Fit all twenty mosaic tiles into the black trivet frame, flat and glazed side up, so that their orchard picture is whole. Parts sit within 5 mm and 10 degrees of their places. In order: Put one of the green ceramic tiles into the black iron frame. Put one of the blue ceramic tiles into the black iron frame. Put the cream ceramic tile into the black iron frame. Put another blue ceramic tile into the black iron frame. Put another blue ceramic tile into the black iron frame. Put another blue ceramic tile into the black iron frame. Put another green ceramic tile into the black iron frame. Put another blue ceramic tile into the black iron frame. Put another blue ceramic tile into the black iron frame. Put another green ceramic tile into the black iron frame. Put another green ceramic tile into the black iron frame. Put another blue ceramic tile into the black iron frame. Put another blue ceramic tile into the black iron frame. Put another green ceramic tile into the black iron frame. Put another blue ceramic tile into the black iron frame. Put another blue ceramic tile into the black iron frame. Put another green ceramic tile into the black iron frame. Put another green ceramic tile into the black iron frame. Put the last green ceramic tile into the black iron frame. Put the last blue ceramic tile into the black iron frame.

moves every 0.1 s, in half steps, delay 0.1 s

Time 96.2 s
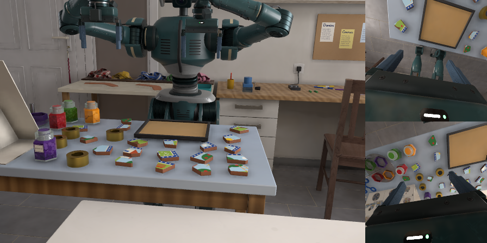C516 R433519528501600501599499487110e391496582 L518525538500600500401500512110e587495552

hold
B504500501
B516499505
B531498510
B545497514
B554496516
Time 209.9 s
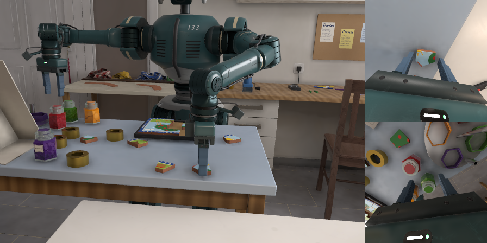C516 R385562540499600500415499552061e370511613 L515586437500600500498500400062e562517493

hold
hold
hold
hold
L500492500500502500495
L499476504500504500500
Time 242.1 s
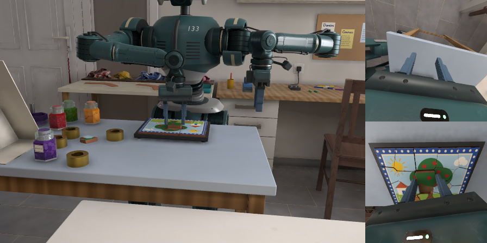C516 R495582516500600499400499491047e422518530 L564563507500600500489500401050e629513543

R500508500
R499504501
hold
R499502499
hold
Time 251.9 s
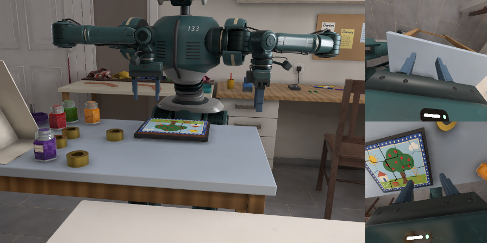C516 R467561529500600499400500509066e394508547 L564563507500600500489500401050e630513543

R440472510
R466488505
R484498501
R494500500
hold
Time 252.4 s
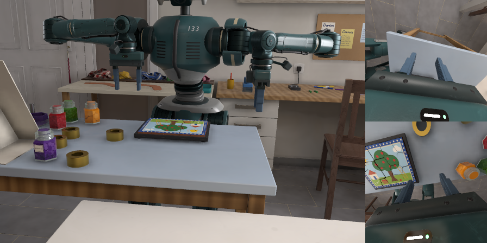C516 R453555532500600499400500509066e384506559 L564563507500600500489500401050e629513543

hold
hold
hold
hold
hold
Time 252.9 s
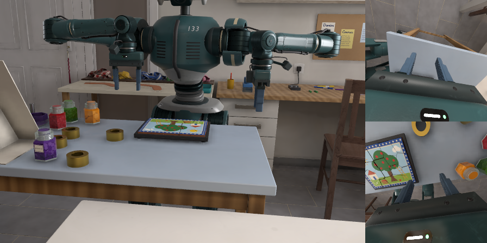C516 R453555532500600499400500509066e384506559 L564563507500600500489500401050e629513543

hold
hold
hold
hold
hold
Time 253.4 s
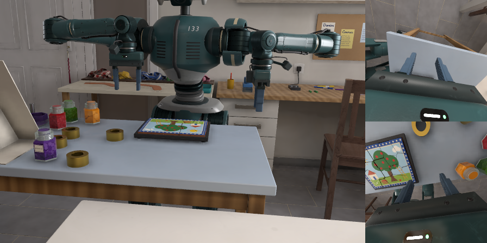C516 R453555532500600499400500509066e384506559 L564563507500600499489500401050e629513543

done
